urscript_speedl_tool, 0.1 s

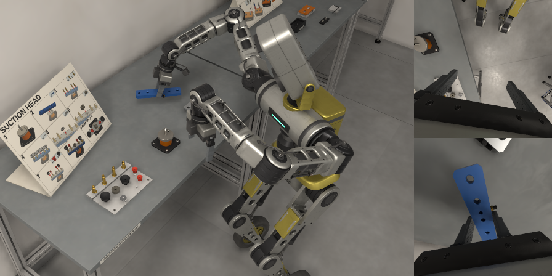R -148 1198 1535, -26 97 -4, 17 1 -99, 40. L 28 1034 1044, 0 100 0, 49 0 -87, 110. Base. Camera 2118, 3 69 72, 100 -5 0

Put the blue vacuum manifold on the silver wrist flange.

speedl(in_tool([-0.034, 0.219, -0.036, -0.16, 0.00, -0.66]), a=5) # right
rq_move(185) # right
speedl(in_tool([0.000, 0.000, 0.000, 0.00, 0.00, 0.00]), a=5) # left
rq_move(0) # left
set_base([0.000, 0.000, 0.00])
